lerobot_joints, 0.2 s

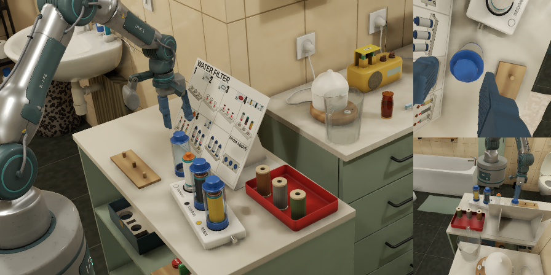R joints -49 41 92 0 47 -59, 424 452 972, -1 -1 -100, -95 -31 1, 53. Torso joints 245. Base. Camera 394 -1164 1838, 7 86 -50, 99 -14 -10
{"j1.pos": -48.9, "j2.pos": 41.4, "j3.pos": 91.7, "j4.pos": 0.0, "j5.pos": 47.5, "j6.pos": -59.0, "grip.pos": 59, "t1.pos": 244.6, "forward.pos": 0.0, "left.pos": 0.0, "turn_left.pos": 0.0}

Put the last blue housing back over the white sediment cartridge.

{"j1.pos": -49.2, "j2.pos": 41.6, "j3.pos": 91.9, "j4.pos": 0.0, "j5.pos": 46.4, "j6.pos": -58.7, "grip.pos": 59, "t1.pos": 244.6, "forward.pos": 0.0, "left.pos": 0.0, "turn_left.pos": 0.0}
